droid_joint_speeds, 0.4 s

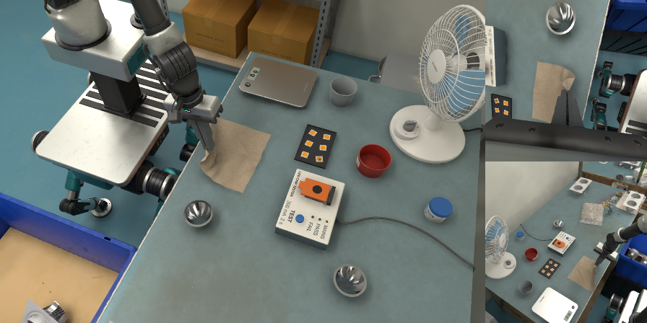R joints -67 33 1 118 12 20 57, 177 449 82, -1 19 -98, 0 -98 -19, 2. Torso joints 187. Camera 702 757 890, -52 -21 -83, -37 93 -1

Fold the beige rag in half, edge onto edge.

[-0.24, 0.15, -0.17, -0.38, -0.12, 0.46, 0.24, 1.00, 0.000]
